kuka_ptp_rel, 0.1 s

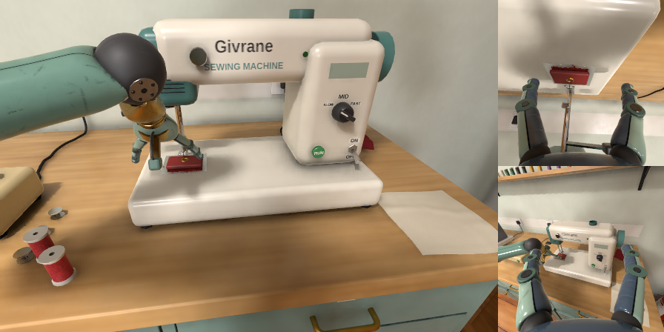R joints 32 19 -15 141 62 -68 89, 337 7 394, 44 89 -10, 90 -44 0, 83, tips 0 -50 96, 0 49 97. L joints -16 49 8 122 21 -83 -26, 310 377 104, 37 37 -85, -71 71 0, 83, tips 0 50 96, 0 -50 97. Torso joints 445. Camera 103 55 297, 69 52 -51, 61 -79 0

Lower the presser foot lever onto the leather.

L: PTP_REL {A1 -4.69, A2 0.55, A3 7.13, A4 1.95, A5 3.40, A6 -0.08, A7 -1.92}
